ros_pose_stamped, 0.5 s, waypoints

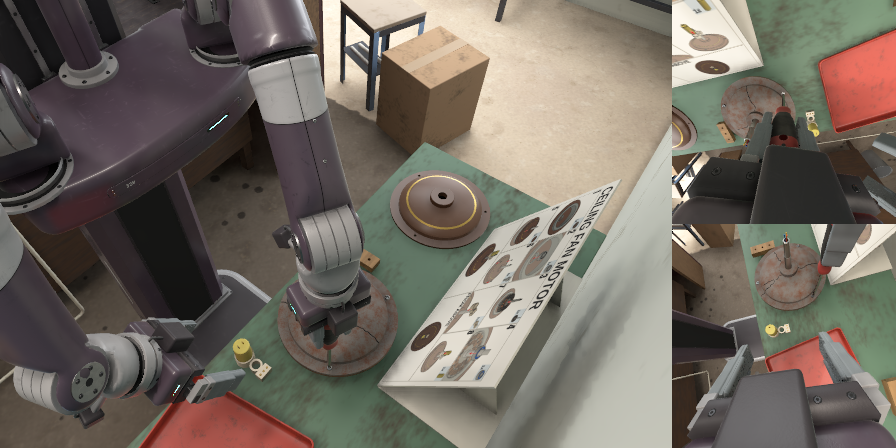R 369 -183 206, 4 58 -82, 100 -7 0, 94. L 474 -52 206, 0 0 -100, -38 -92 0, 33. Base. Camera 676 -288 865, -38 47 -80, 78 63 0
right_pose: {position: {x: 0.3690, y: -0.1834, z: 0.2059}, orientation: {x: -0.697, y: -0.650, z: -0.221, w: 0.206}}
right_gripper: {position: 0.0940}
left_pose: {position: {x: 0.4740, y: -0.0519, z: 0.2056}, orientation: {x: -0.981, y: 0.196, z: 0.001, w: 0.000}}
left_gripper: {position: 0.0332}
base: {forward: 0.0000, left: 0.0000, turn_left: 0.000}

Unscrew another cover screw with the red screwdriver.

right_pose: {position: {x: 0.3691, y: -0.1835, z: 0.2059}, orientation: {x: -0.697, y: -0.650, z: -0.221, w: 0.206}}
left_pose: {position: {x: 0.4697, y: -0.0552, z: 0.2054}, orientation: {x: -0.831, y: 0.557, z: 0.002, w: 0.001}}
left_gripper: {position: 0.0234}
base: {forward: -0.0001, left: 0.0001, turn_left: 0.000}
